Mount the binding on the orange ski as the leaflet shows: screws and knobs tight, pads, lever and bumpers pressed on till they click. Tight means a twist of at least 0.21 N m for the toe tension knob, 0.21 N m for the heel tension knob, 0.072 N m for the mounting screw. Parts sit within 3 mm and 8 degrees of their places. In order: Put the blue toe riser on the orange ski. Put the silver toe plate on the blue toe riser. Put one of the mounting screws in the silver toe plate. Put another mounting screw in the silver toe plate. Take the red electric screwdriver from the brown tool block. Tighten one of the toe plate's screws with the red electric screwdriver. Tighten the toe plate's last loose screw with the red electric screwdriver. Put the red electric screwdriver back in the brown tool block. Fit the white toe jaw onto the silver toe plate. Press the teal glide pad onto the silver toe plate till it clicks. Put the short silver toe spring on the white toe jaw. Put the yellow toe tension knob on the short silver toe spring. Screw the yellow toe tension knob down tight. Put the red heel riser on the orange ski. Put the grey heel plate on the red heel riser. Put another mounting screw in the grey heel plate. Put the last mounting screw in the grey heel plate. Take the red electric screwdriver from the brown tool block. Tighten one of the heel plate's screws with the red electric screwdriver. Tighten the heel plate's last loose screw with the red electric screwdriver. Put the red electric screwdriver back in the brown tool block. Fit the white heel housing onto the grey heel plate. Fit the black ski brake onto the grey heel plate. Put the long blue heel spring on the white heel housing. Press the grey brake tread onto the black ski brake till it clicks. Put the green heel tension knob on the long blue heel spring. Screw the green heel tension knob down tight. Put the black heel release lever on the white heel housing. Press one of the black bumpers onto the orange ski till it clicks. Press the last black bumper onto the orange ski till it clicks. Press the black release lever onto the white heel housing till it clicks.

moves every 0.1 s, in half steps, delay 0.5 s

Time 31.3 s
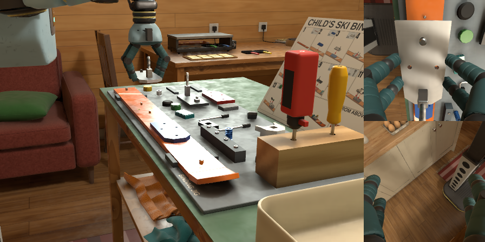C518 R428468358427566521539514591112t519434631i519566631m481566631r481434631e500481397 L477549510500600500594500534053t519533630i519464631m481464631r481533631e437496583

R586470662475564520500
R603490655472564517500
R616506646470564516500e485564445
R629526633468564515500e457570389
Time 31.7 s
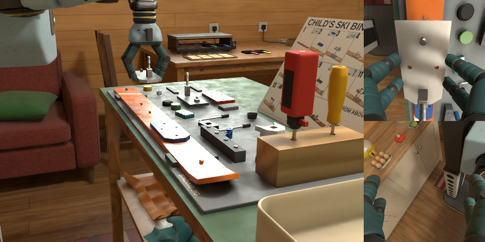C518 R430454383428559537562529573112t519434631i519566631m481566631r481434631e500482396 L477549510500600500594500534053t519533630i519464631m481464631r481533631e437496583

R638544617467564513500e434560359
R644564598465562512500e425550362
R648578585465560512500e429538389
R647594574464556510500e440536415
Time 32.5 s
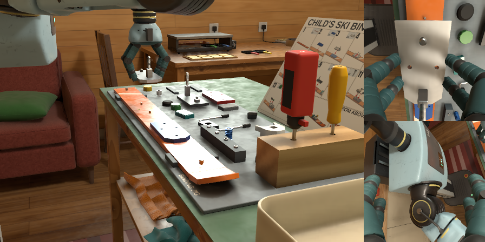C518 R462455424447563557582556514112t519434631i519566631m481566631r481434631e495492383 L477549510500600500594500534053t519533630i519464631m481464631r481533631e437496583

R619646520456544501500
R612652515453540496500
R605658513450538493500e482520482
R600660508448534486500e486516485
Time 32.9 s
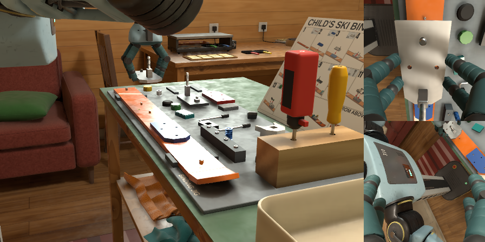C518 R485470435459572556577560479112t519434631i519566631m481566631r481434631e489495374 L477549511500600500594500534053t519533630i519464631m481464631r481533631e437496583

R595662504445532481500e495516496
R595662498440528471500e501522504
R592660494438522464500e502526507
R577656494446516465500
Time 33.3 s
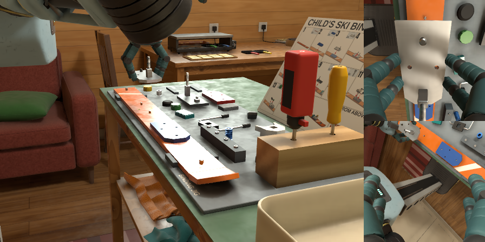C518 R506495438470584545566552446112t519434631i519566631m481566631r481434631e487497372 L477549510500600500594500534053t519533630i519464631m481464631r481533631e437496583

R556650496461508471500
R530636497477504480500
R513620498
R504596499
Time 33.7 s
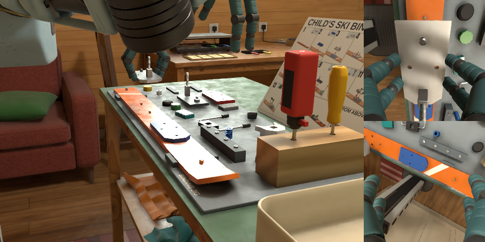C518 R520517437482595526560531426112t519434631i519566631m481566631r481434631e489499375 L477549510500600500594500534053t519533630i519464631m481464631r481533631e437496583

R499576502497500495500
R499548504
hold
hold
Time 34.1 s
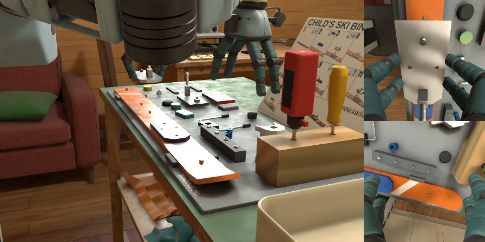C518 R531541436497600502557504418112t519434631i519566631m481566631r481434631e491505378 L477549510500600500594500534053t519533630i519464631m481464631r481533631e437496583

hold
hold
R497502503
hold
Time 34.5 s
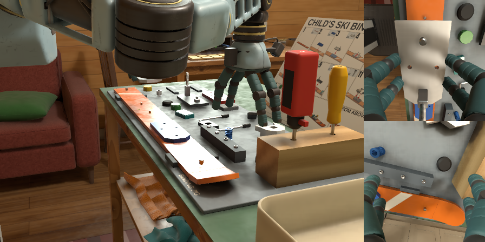C518 R532554435500600500557500418112t519434631i519566631m481566631r481434631e489508377 L477549510500600500594500534053t519533630i519464631m481464631r481533631e437496583

hold
R494502505 L498500506
R494502506
hold
L496502505
R496502505 L496502505
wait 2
